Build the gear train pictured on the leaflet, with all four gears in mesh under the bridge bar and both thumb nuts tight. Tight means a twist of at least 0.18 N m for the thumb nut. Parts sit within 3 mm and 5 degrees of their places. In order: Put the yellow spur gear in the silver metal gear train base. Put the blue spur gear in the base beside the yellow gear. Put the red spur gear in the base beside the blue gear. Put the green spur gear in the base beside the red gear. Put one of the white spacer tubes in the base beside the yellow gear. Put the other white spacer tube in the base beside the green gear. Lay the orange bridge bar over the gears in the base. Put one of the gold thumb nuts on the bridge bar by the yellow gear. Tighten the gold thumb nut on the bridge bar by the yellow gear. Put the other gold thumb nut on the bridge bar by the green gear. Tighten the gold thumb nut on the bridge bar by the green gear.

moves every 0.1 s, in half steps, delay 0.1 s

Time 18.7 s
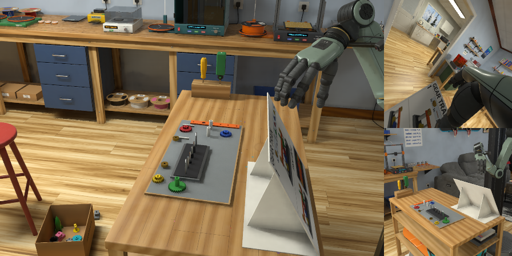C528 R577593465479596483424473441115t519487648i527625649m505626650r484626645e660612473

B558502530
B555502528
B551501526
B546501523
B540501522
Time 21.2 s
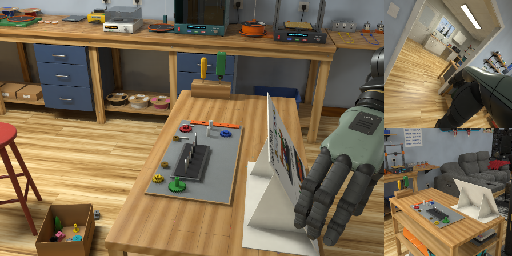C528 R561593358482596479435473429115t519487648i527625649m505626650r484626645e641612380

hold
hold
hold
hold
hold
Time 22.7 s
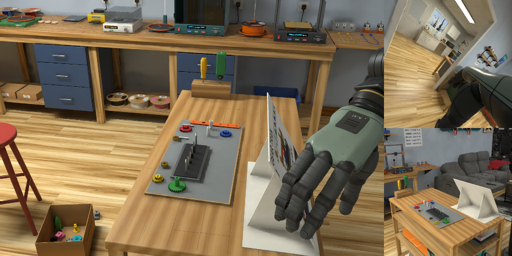C528 R555593361480596482427473437115t519487648i527625649m505626650r484626645e637612374

B533499456
B535498452
B538498448
R499500502 B540498447
B542498444
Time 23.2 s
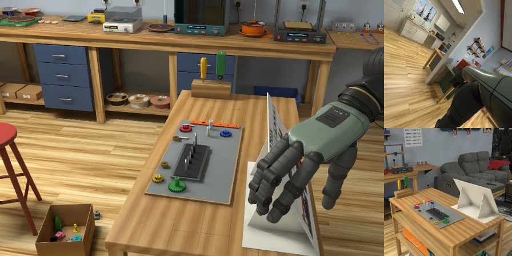C528 R546593366477596486417473452115t519487648i527625649m505626650r484626645e631612364

B544498441
B546497438
B547497436
B548497436
B549497434
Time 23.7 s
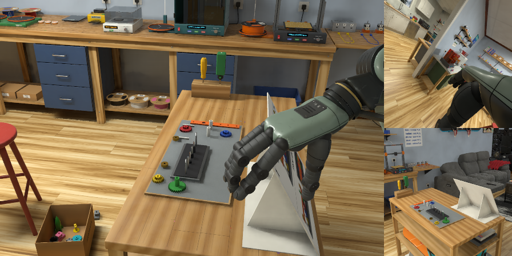C528 R538593376474596492408473473115t519487648i527625649m505626650r484626645e619612354

B550497432
B551497432
B551496431
B552496430
B551496433
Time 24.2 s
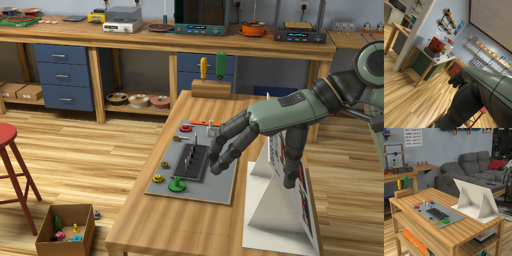C528 R531593389473596499404473499115t519487648i527625649m505626650r484626645e604612346

B551497434
B550497434
B549496433
B548496434
B547497439
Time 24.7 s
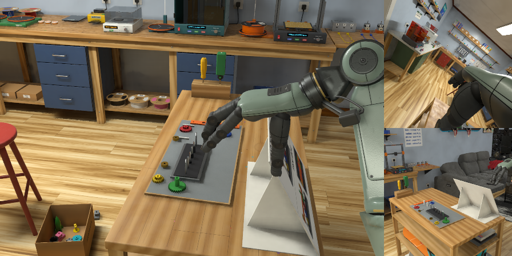C528 R528593401473596506406473521115t519487648i527625649m505626650r484626645e587612342

B545497442
B543497442
B542497445
B540497448
B537498451
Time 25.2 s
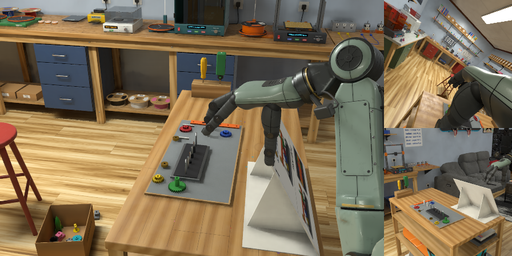C528 R528593413476596512414473543115t519487648i527625649m505626650r484626645e571612342

B534498455
B532498458
B529498462
R500500500 B526498466
B523499471
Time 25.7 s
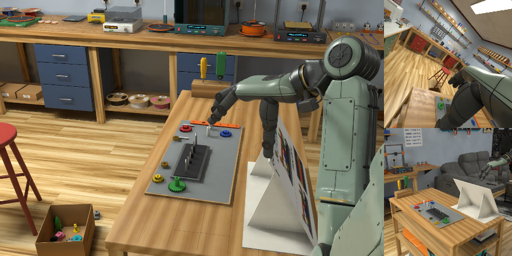C528 R530593424478596516424473559115t519487648i527625649m505626650r484626645e560612345

B520499476
B516499480
B513499483
R501500498 B510499487
B506499491
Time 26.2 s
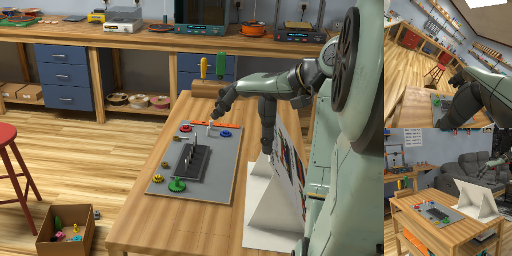C528 R531593428480596518429473564115t519487648i527625649m505626650r484626645e553612348

B503499495
B503499497
B507499498
B513499499
B520499501
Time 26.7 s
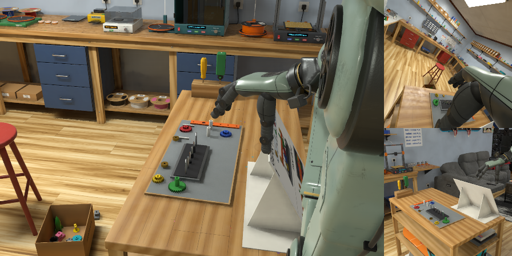C528 R530593429480596519430473566115t519487648i527625649m505626650r484626645e551612348

B526499504
B532500508
B537500509
B542500508
B547501508
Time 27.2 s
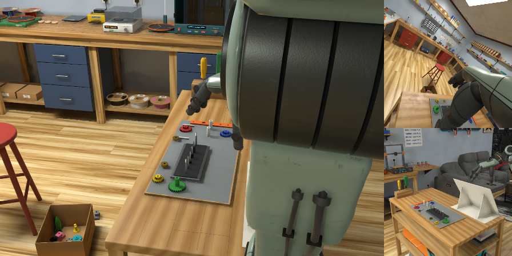C528 R517593433480596519431473567115t519487648i527625649m505626650r484626645e536612352

R498500501 B551501508
B555501506
B558501505
B560501504
B562502503
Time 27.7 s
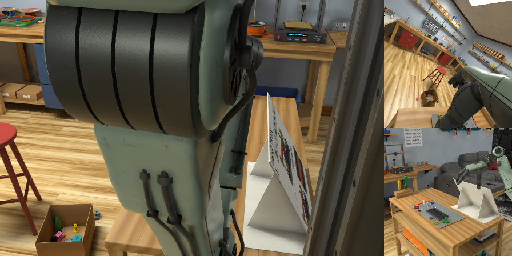C528 R484593439480596518430473566115t519487648i527625649m505626650r484626645e508612358

B563502503
B564501500
B564501499
B563501500
B561501499
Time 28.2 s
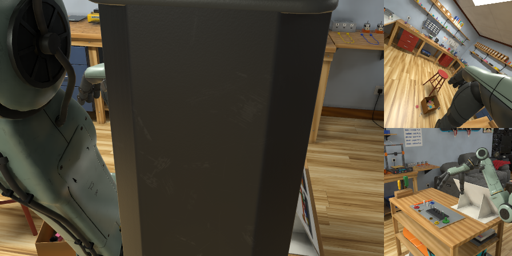C528 R448593446480596518430473566115t519487648i527625649m505626650r484626645e473612365

B559501498
B556501498
B552501498
B548501498
B544501497
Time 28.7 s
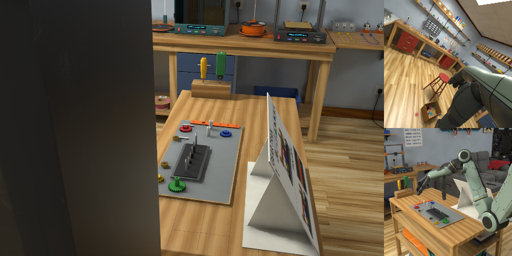C528 R417594452480596518430473566115t519487648i527625649m505626650r484626645e441612371

B540501497
B534501497
B528501498
B522501498
B516501498
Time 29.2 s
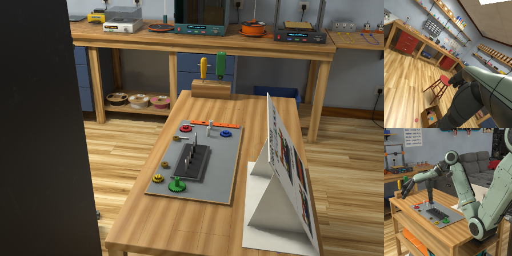C528 R398594456480596518430473566115t519487648i527625649m505626650r484626645e421612375

B509501499
hold
hold
hold
hold
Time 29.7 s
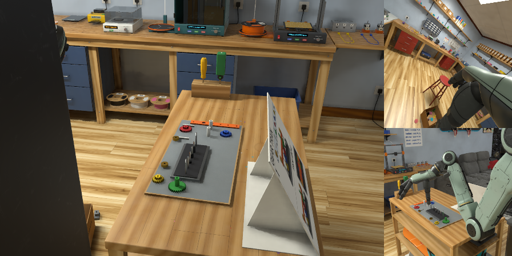C528 R397593457480596519430473566115t519487648i527625649m505626650r484626645e417612376

hold
hold
hold
hold
B500500499
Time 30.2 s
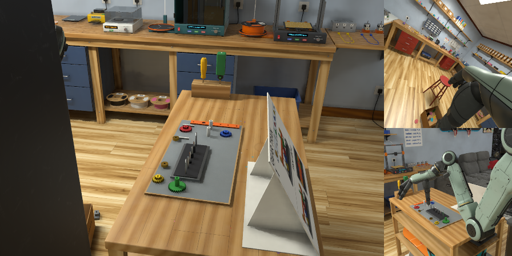C528 R396593457480596518430473566115t519487648i527625649m505626650r484626645e417612376

B502500497
B505500493
B508500487
B512500480
B515500475
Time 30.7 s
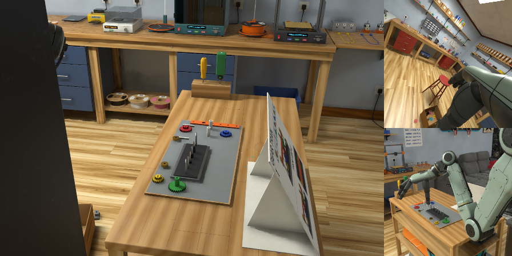C528 R396593458480596519431473568115t519487648i527625649m505626650r484626645e416612377

R500500500 B518499469
B521499465
B524499461
B527499456
B530498451
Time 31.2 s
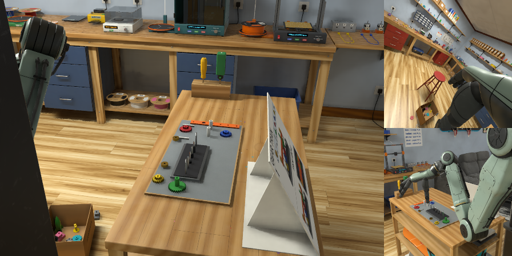C528 R400593463483596521440473575115t519487648i527625649m505626650r484626645e410612380

R499500502 B532498447
B535498446
B537497443
B539497439
R500500500 B540497439
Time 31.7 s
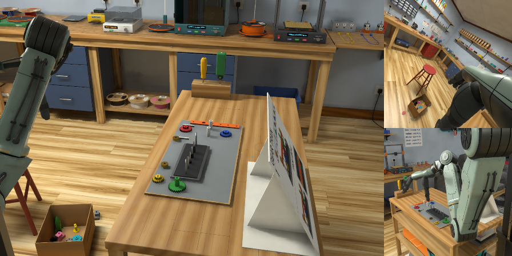C528 R409593471487596524456473586115t519487648i527625649m505626650r484626645e402612387

B542497437
B544496435
B545496433
B546496434
B547496434
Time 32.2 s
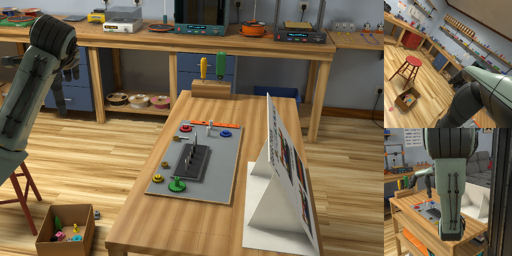C528 R421593478494596527479473594115t519487648i527625649m505626650r484626645e394612398

B547496433
B547496433
B547496433
B547496433
B546496434
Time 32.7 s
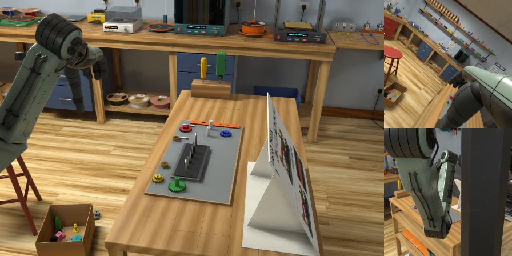C528 R434593482500596527502473596115t519487648i527625649m505626650r484626645e388612412

B545496435
B544496437
B544496439
B542497441
B540497443
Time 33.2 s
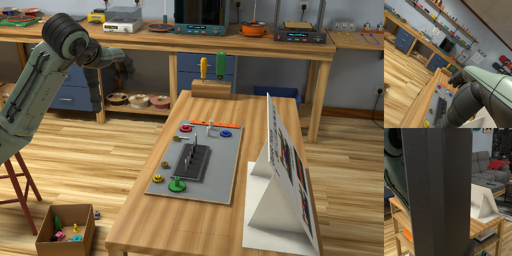C528 R450593482508596526529473592115t519487648i527625649m505626650r484626645e387612427

B539497445
B537497449
B534498453
B532498457
R500500500 B530498460
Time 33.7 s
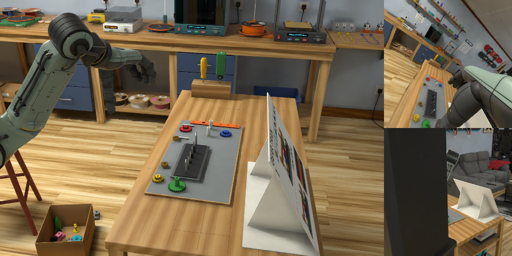C528 R462593480513596524548473583115t519487648i527625649m505626650r484626645e388612440

B527498464
B524499469
B521499474
B518499477
B515499480
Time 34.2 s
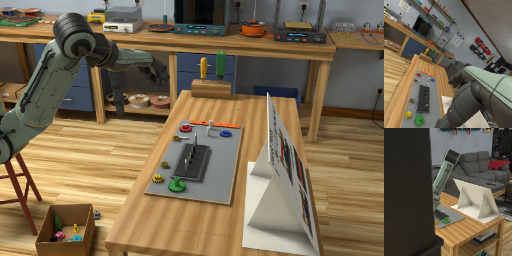C528 R470593477517596521560473576115t519487648i527625649m505626650r484626645e391612448

R498500499 B512499484
B509499488
B506499493
B502499496
hold
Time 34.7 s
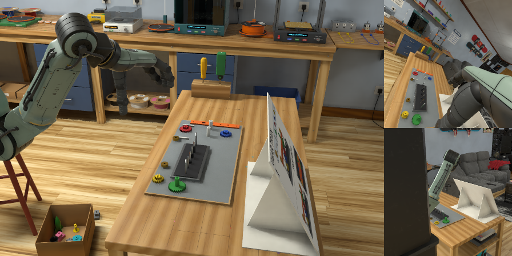C528 R472594477518596521563473573115t519487648i527625649m505626650r484626645e392612452

hold
hold
hold
hold
hold
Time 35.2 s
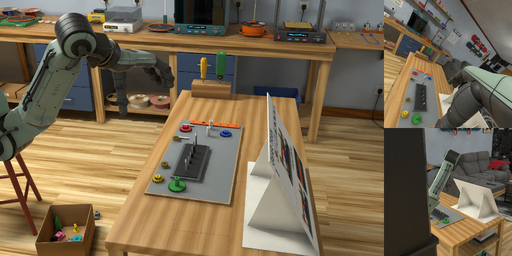C528 R472593476518596521563473573115t519487648i527625649m505626650r484626645e392612452

hold
B502500500
B512500500
B526500501
B537501508
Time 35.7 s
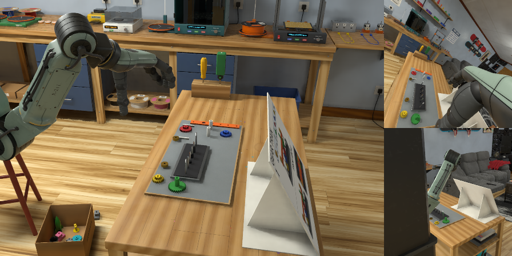C528 R473593475518596521564473572115t519487648i527625649m505626650r484626645e393612453

B542501511
B540501508
B531501506
B517501506
B505501502
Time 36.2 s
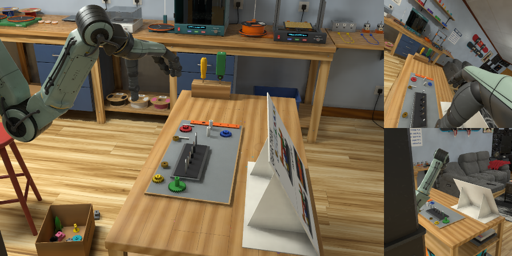C528 R477594499518596520564473572115t519487648i527625649m505626650r484626645e396612474

B501501493
B502501482
B504501474
B505501467
R500500500 B507501461
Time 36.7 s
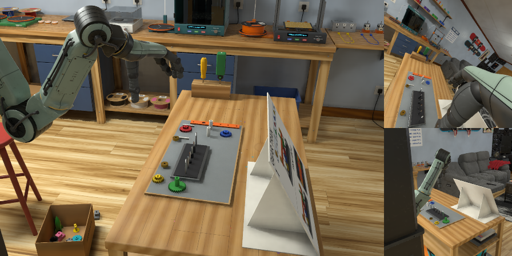C528 R478593494519596520567473569115t519487648i527625649m505626650r484626645e397612474

B508501456
B509501450
R500500500 B509501445
B510501441
B511500438
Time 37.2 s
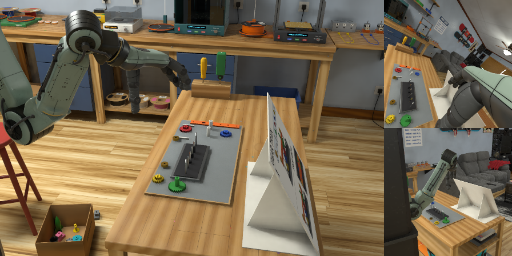C528 R482593474522596516579473555115t519487648i527625649m505626650r484626645e399612471

R501500498 B512500435
B512500434
B512500434
B511500434
B511500435
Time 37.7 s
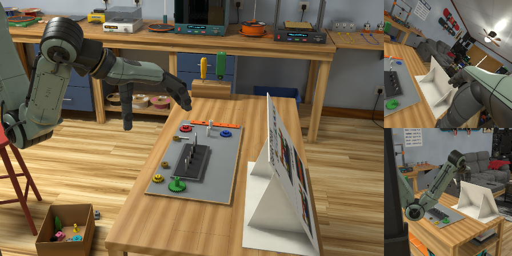C528 R482594448525596510590473534115t519487648i527625649m505626650r484626645e400612465

B511500437
B511500440
B510500444
B509500449
R499500502 B508500455
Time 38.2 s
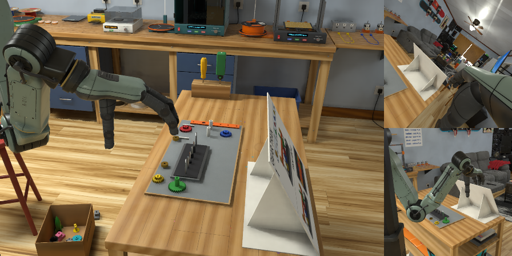C528 R476594424527596504595473513115t519487648i527625649m505626650r484626645e400612460

B508501461
B506501468
B505501474
B503501482
R501500502 B502501491
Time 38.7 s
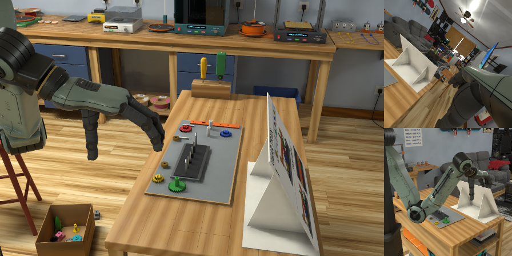C528 R471594412527596500596473500115t519487648i527625649m505626650r484626645e400612457

hold
hold
hold
Rm500499500 B500500500
Ri498500500m500486501r500492501
